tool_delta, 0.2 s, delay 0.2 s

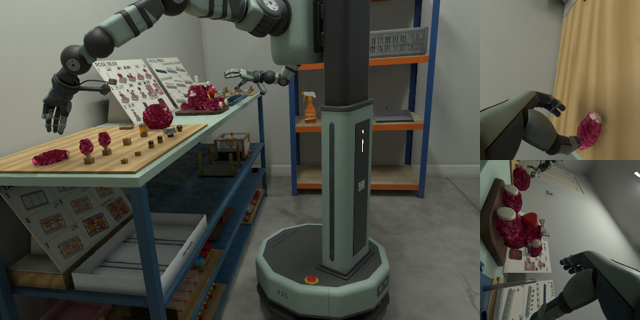R -53 126 1843, -90 38 22, -43 -67 -60, 81, tips 13 -11 103, 18 89 104, 3 89 105, -11 90 102. L -499 152 923, -23 94 -25, 73 0 -69, 46, tips 12 -10 105, 20 -69 105, 5 -69 105, -8 -34 55. Base. Camera 1026, -2 28 96, 100 7 0

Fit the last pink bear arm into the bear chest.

R500499500500500500500t500500500i500500500m500500500r500500500 L505501525500500500501t500500500i500500500r500500500 B500500500
